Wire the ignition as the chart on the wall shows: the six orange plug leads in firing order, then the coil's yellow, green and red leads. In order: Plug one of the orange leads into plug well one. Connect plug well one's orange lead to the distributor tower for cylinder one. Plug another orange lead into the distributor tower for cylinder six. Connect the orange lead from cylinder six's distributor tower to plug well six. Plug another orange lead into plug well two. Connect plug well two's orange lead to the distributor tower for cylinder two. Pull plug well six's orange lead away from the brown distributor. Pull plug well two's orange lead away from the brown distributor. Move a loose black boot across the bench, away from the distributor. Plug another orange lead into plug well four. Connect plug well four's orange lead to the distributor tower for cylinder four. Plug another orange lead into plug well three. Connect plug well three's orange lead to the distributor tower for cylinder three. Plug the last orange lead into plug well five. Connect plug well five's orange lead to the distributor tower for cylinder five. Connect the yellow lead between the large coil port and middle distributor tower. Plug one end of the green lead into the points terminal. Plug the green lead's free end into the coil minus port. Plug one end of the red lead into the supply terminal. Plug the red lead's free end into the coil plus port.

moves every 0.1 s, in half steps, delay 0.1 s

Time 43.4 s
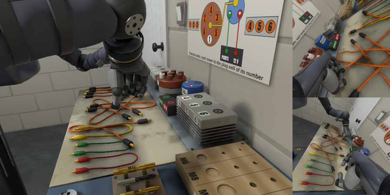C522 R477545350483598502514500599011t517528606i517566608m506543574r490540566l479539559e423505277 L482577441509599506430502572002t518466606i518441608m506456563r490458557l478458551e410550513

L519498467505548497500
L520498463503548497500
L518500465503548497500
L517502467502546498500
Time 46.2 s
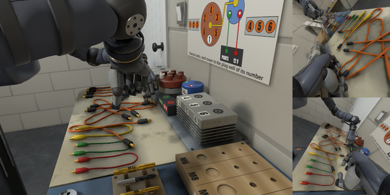C522 R477545350483598502514500599011t517528606i517566608m506543574r490540566l479539559e423505277 L490571428516599502488500599017t517476607i517432608m506456575r490460566l479461560e427541504

L498470500
hold
L500500500
hold
L482498517499500504500i500502500
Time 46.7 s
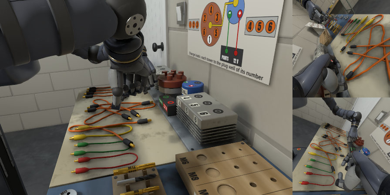C522 R477545350483598502514500599011t517528606i517566608m506543574r490540566l479539559e423505277 L490567428516599502488500599016t517475606i517432608m506456575r490460566l479461560e428539504

L450496544497498514500t500494498i501507497m500500498r500500498l500500498
L427496566498498520500t500499500i500502499m500500499r500501500l500501500
R498498502 L419496573497498522500t501493498i501506497m500500498r500500498l500500499
L419496573497498522500t500501501i499498501m500500501r500500501l500500501
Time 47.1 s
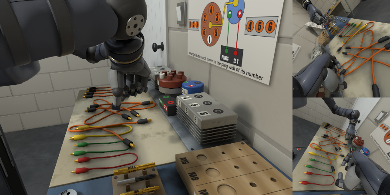C522 R477545350483598503514500599011t517528606i517566608m506543574r490540566l479539559e423504277 L479567438506600501487500599011t517472605i518436606m506456573r490460565l479461559e419539515

L420496569497498522500
L420494569497498524500
L419496571497498524500i500499501
L419496571497496524500
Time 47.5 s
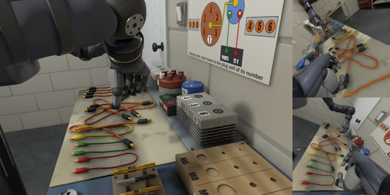C522 R477545350483598503514500599011t517528606i517566608m506543574r490540566l479539559e423504277 L461566453490599498485500599012t517472606i517434607m506456574r490460566l478461559e404537528

L420498569497496524500
L420496569495498523500
L420496569495498523500
L420498569495498523500
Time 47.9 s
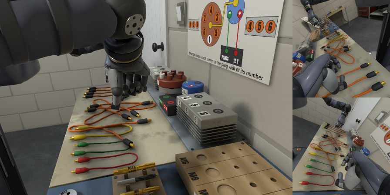C522 R477545350483598503514500599011t517528606i517566608m506543574r490540566l479539559e423504277 L442565468474596495482500598012t517472606i518434608m506456574r490460566l478461559e386529538

L422502567493500521500
L432510561490500518500
L446522552484498517500
L461536539477500513500
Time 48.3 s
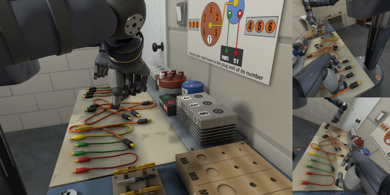C522 R477545350483598503514500599011t517528606i517566608m506543574r490540566l479539559e423504277 L428565480462592490481503598012t517472606i518434608m506456574r490460566l478461559e374521542

L476552526468500507500
L486548516473500502500
L494526507487500501500
hold
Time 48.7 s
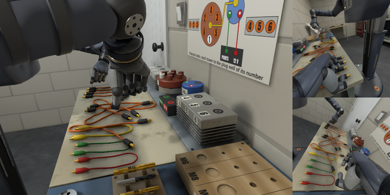C522 R477545350483598502514500599011t517528606i517566608m506543574r490540566l479539559e423504277 L421575486456585471480522595012t517472606i518434608m506456574r490460566l478461559e368521542

hold
hold
L500514498
L500528498500500498500
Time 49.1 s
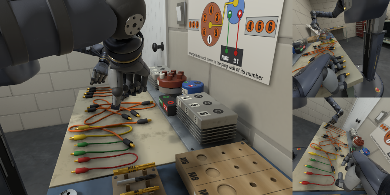C522 R477545350483598503514500599011t517528606i517566608m506543574r490540566l479539559e423504277 L421575486456585471480522596012t517472606i518434608m506456574r490460566l478461559e368522542

L498530498
L500526500
L500516500
hold
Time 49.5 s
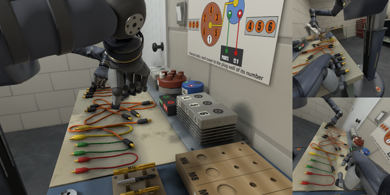C522 R477545350483598502514500599011t517528606i517566608m506543574r490540566l479539559e423504277 L421581485457585471481523595012t518472606i518434608m506456574r490460566l478461559e368524541

hold
Lt500496501i500505500
hold
Li500505500
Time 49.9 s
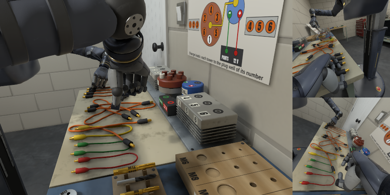C522 R477545350483598503514500599011t517528606i517566608m506543574r490540566l479539559e423504277 L421581485457585471481523595007t518469607i518437607m506456574r490460566l478461559e368524541

Lt500498500i500504500
Lt500498500i500504501
Li500504501
Lt501494496i501506497m500500499r500500499l501500499
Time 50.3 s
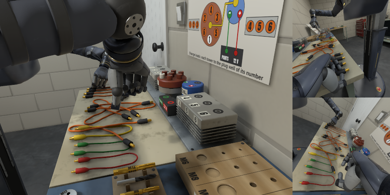C522 R477545350483598502514500599011t517528606i517566608m506543574r490540566l479539559e423504277 L421581485457585470481523595004t518468607i518441608m506456574r490460566l478461559e368524541

Lt502485491i503513491m500500497r500500497l501500497
Lt502478486i504519486
Lt502479487m500500497r500500497l501500497
Lt502477486i505521486m500500497r500500497
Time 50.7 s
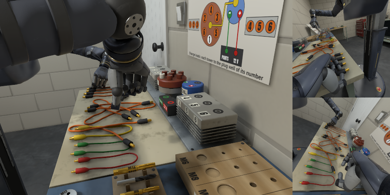C522 R477545350483598502514500599011t517528606i517566608m506543574r490540566l479539559e423504277 L422581485457585470480523595003t518467606i519442607m506456571r490460563l479461556e368524541

L498502500t502477485m500500497r500500497l500500498
L498496500m500500497r500500497l500500498
L500490500
L504482501504498499500t502479486i505520485m500500497r500499497l500499498
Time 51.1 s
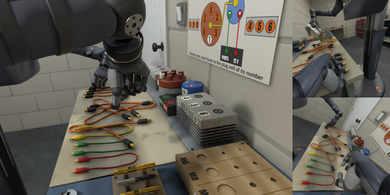C522 R477545350483598502514500599011t517528606i517566608m506543574r490540566l479539559e423504277 L421580485457585471481523595003t518466607i518441608m507456567r490460560l479461554e368524541

L508476502509492496500t502483490i504517489m500500497l500499498
L514474501514488493500t501488493i503513492m500500497r500499497l500499498
L520474500519484490500t500490494i502511493m500500497l500499498
L526474502523480487500m500499498r499499499
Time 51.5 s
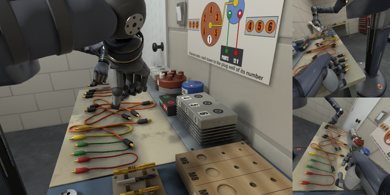C522 R477545350483598502514500599011t517528606i517566608m506543574r490540566l479539559e423504277 L425575486463590477474514595003t518467607i518441608m507456563r490459556l478459551e366518543

L530472502526478483500r499498499l500499499
L535472501525478477500
L539472500525480470500
L543472501524480466500
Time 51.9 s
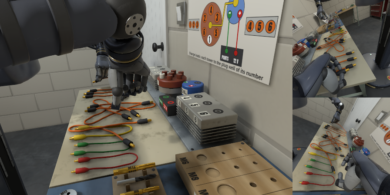C522 R477545350483598502514500599011t517528606i517566608m506543574r490540566l479539559e423504277 L433569487482598490460502591003t518467607i518441608m507455562r490458555l478458550e363509545

L549472502524480462500
L553472503523480458500
L557472502523484458500
L559472500525486458500t500487494i503514491l500500501
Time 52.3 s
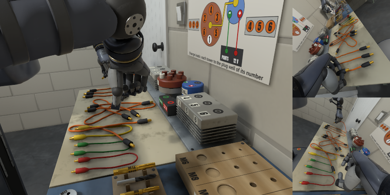C522 R477545350483598502514500599011t517528606i517566608m506543574r490540566l479539559e423504277 L445563488511599508447499585003t518467607i518441608m507455562r490457555l478458550e362504546

L567470500527488459500t501485492i504516489
L575470504527492461500t501487494i503514491r500499500
L581470505526494463500t501488494i503512492l501500500e543560491
L585470506526496463500t500486493i503514490
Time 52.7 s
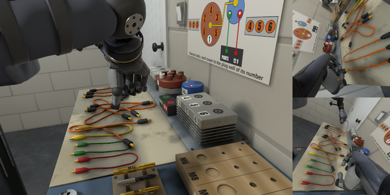C522 R477545350483598502514500599011t517528606i517566608m506543574r490540566l479539559e423504277 L462556489538588528441500581004t518467607i521442608m507455562r490457556l478458551e368514544

L589468507526498463500t501484491i501516488
L589470507528500463500t502481489i500518487
L589472507528500463500t503479487i503520485
L588474509526498465500t503477486i504521484
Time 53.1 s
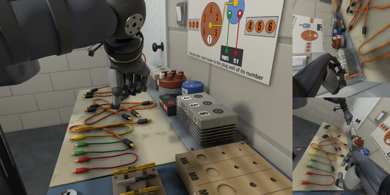C522 R477545350483598502514500599011t517528606i517566608m506543574r490540566l479539559e423504277 L482549491559568544440500580004t518467607i518442608m507455562r490457556l478458551e380528539

L587480514523498470500t503477485
L588484521519500477500
L583494524514500483500
L572504526509500488500
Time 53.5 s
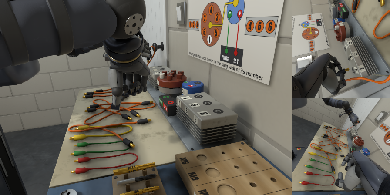C522 R477545350483598502514500599011t517528606i517566608m506543574r490540566l479539559e423504277 L502545495569550553440500580004t518467607i519442608m507455562r490457556l478458551e391535534

L555516522506500493500
L535528516503502497500
L519526508t502478487i504520485
L505512503500500498500t502483490i504517488m500499499r500500499l500500499
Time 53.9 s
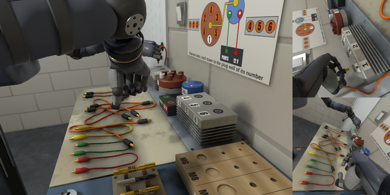C522 R477545350483598502514500599011t517528606i517566608m506543574r490540566l479539559e423504277 L511549499571546553440499580003t518467607i519442608m507455562r490457556l478458551e395537531

L500502500t501487493i502513491r500499498l500499499
Lt501489494i502511493r500499499
hold
Lm500500501r500500501l500501501
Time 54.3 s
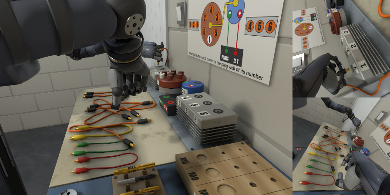C522 R477545350483598502514500599011t517528606i517566608m506543574r490540566l479539559e423504277 L511549499571546554440500580004t518467607i518442608m507454561r490456555l478457550e395538531

hold
hold
L501506504503500495500
L502514509508500490500
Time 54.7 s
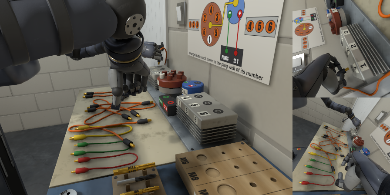C522 R477545350483598502514500599011t517528606i517566608m506543574r490540566l479539559e423504277 L511550499572544554440500580004t518467607i518442608m506454562r490456556l477458551e394538531

L501512506
L500504502503500497500
hold
L500500500
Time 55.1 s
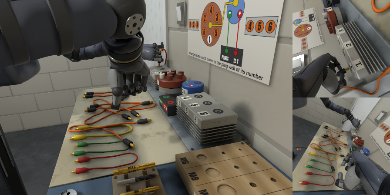C522 R477545350483598502514500599011t517528606i517566608m506543574r490540566l479539559e423504277 L511551500573540556440500580004t518467607i518442608m506454562r490456556l477458551e393540530

hold
L500502500
L500504500
L500506500
L500508500
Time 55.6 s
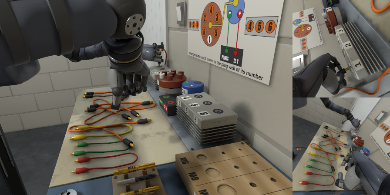C522 R477545350483598502514500599011t517528606i517566608m506543574r490540566l479539559e423504277 L511552500573540556440500580004t518467607i518442608m506454562r490456556l477458551e392540530

L498506500
L497504497
L497504495
L497506495
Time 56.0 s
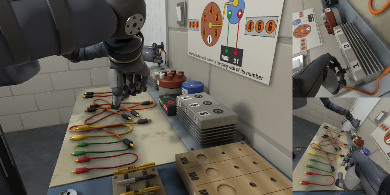C522 R477545350483598502514500599011t517528606i517566608m506543574r490540566l479539559e423504277 L511553500573539556440500580004t518467607i518442608m506454562r490456556l477458551e392541529

Lt501489495i503512492m500501500l501500500
L498506498t501486493i503514490
Lt501484492i502517488
Lt503482489i500517487r500501500
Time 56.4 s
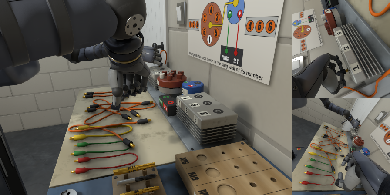C522 R477546350483598503514500599011t517528606i517566608m506543574r490540566l479539559e423504277 L510554499573540556440500580003t516467608i520443607m507455562r490456556l478458551e392542529

Lt504480488i502517488
Lt503484491i502512493m500499499r500500499
Lt503488493i501509495
L502502498
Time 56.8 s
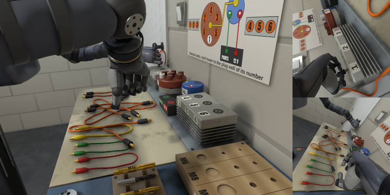C522 R477545350483598502514500599011t517528606i517566608m506543574r490540566l479539559e423504277 L510554499573540556440500580004t516468608i520444606m506455562r490457555l478458551e392542529

L503506495t504487492m500500501
L499508496t504484491i503511494
L497510497t505481488i503513492r500500501
L498510502t505479486i504515490
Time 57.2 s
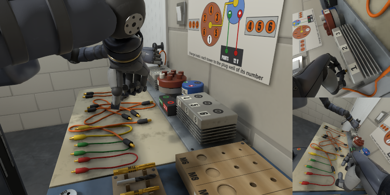C522 R477545350483598502514500599011t517528606i517566608m506543574r490540566l479539559e423504277 L510554499573539556440500580004t516468608i519443606m506454562r490457555l478458551e392542529

L499510506t505477485i504517489
L501512506t505475482i504519487
L505514505
L503518503i504519488
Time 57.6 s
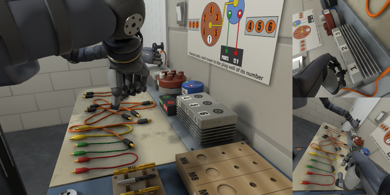C522 R477545350483598503514500599011t517528606i517566608m506543574r490540566l479539559e423504277 L510555499574539555440500580004t516468608i519443606m506454562r490457556l478458551e392542529

L502520500
L500522502
L497522503
L497522505
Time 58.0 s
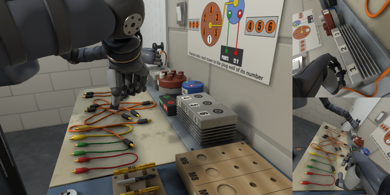C522 R477545350483598503514500599011t517528606i517566608m506543574r490540566l479539559e423504277 L510555499574539555440500580004t516468609i519443606m506454562r490457556l478458551e391543528

L498522510
L500520508
L501518506
Lt507475481i504518489
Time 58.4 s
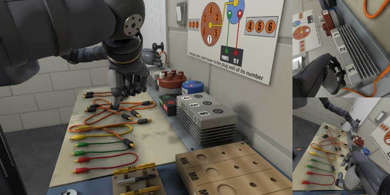C522 R477545350483598503514500599011t517528606i517566608m506543574r490540566l479539559e423504277 L510556499574539555440500580004t516468609i519443606m506454562r490457556l478458551e391543528

R503500505
hold
hold
R502500500 L501506506t506477484i503516491
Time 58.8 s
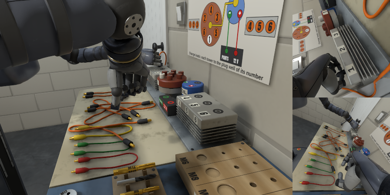C522 R477545350483598503514500599011t517528606i517566608m506543574r490540566l479539559e423505277 L510556499574539555440500580004t516468609i519443606m506454562r490457556l478458551e391543528

L501500506t502490494i501507497
L501498506t500501500i499500500
L499496504t500502500i500498500
L488488498t500504500i500497500
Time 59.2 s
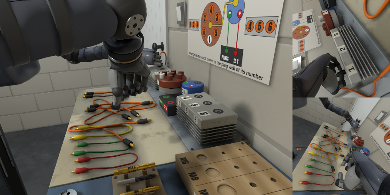C522 R477545350483598503514500599011t517528606i517566608m506543574r490540566l479539559e423505277 L510556499573540555440500580006t516469609i519442606m506454562r490457556l478458551e391542529

L476478487t500505500i500496500
L465468474t500505500i499494501m500501504r500502503l500501503
L458458468t501502498i499495501m500501506r500501503
L453450463t501499498m500500506r500502506l501502506
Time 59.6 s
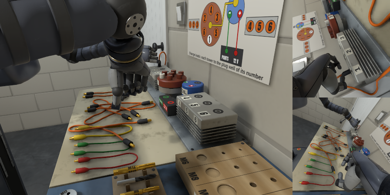C522 R477545350483598502514500599011t517528606i517566608m506543574r490540566l479539559e423504277 L503549494573539555440500580014t516474608i518436607m506455566r490458558l478459553e389541530

L451450463m500500506r500501504l500501503
L468468477i500499501m500501505r500500504l500500503
Lm500501504r500500502l500500502
Lr500500502
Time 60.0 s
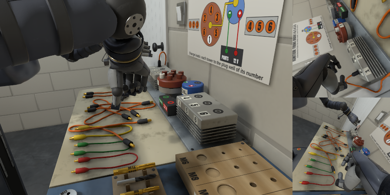C522 R477545350483598503514500599011t517528606i517566608m506543574r490540566l479539559e423505277 L496542489573540556440500580012t517472607i518434608m506456573r490459563l478460557e388540531

Lr500500502
L498500500497500503500r500500502l501500501
L488496499486500517500r500501501
L478492499475500531500
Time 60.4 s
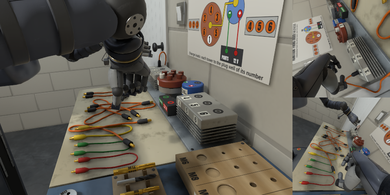C522 R477545350483598503514500599011t517528606i517566608m506543574r490540566l479539559e423505277 L495542489571546554440500580012t517472607i518434608m506456574r490459566l479460559e389538532

L473492500469500540500l500501501
L472494498468500542500
L473494500468500542500
L473496500468498542500
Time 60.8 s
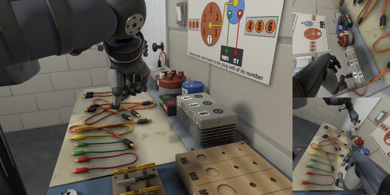C522 R477545350483598502514500599011t517528606i517566608m506543574r490540566l479539559e423504277 L489542489552576540440500580012t517472607i518434608m506456574r490460566l479461560e392530536

L473498500468498542500
L474504498467500542500
L474514498467500542500
L473526500468500542500
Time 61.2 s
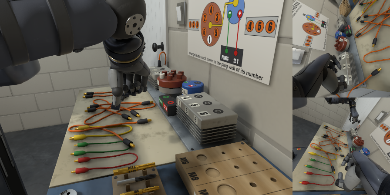C522 R477545350483598503514500599011t517528606i517566608m506543574r490540566l479539559e423504277 L483543488528593522439500579012t517472607i518434608m506456574r490460566l479461560e394528536

L473540500468500542500
L475552501469500540500
L475560503469500540500
L477564503469498538500
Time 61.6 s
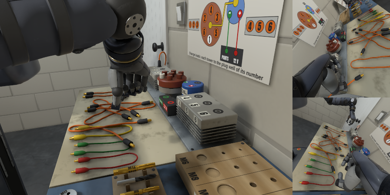C522 R477545350483598503514500599011t517528606i517566608m506543574r490540566l479539559e423504277 L475555487494600496439500580012t517472607i518434608m506456574r490460566l479461560e395530535

L481568504472498535500
L487572503473500529500
L493576503477500524500
L499572504480500518500
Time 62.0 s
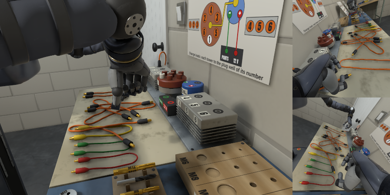C522 R477545350483598502514500599011t517528606i517566608m506543574r490540566l479539559e423504277 L471570487472593475439502579012t517472607i518434608m506456574r490460566l479461560e395537531

L500544502488500510500
L500514500497500503500
hold
hold
